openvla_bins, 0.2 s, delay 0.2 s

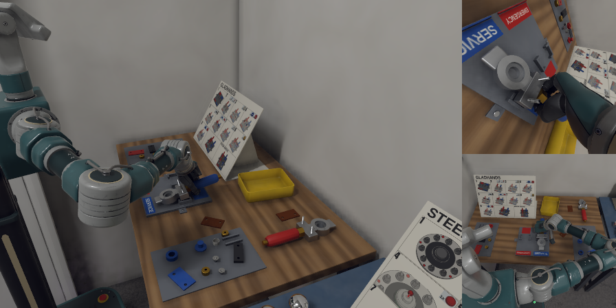R -122 129 1113, 45 80 41, -33 -28 90, 0, tips 13 37 120, 22 48 122, 4 47 121, -10 44 56, -22 41 51. Base. Camera 1530, -1 -89 -46

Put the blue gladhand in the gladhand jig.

128 126 129 128 128 128 0 128 110 136 130 138 133 127 134 132 128 128 128 128 128 128 128 128 128
